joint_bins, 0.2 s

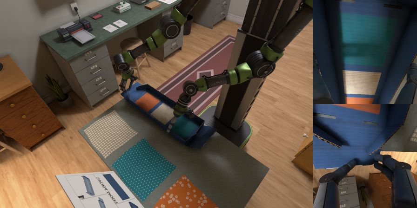R joints 29 36 33 -17 -87 -37, 569 -501 40, 27 2 -96, 94 22 27, 41, tips 0 -30 145, 12 29 146, -12 28 147. L joints -38 15 63 -33 -50 -124, 523 -61 31, 1 -1 -100, 100 5 1, 126, tips 0 103 127, 12 -104 127, -12 -104 127. Torso joints 788. Base. Camera 1009 341 950, -41 -50 -77, -72 69 -7

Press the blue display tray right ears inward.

126 118 145 129 121 127 84 128 128 128 128 128 128 128 128 128 128 128 128 128 128 128 255 128 128 128 128 128 128 128 128 128 128 128 128 128
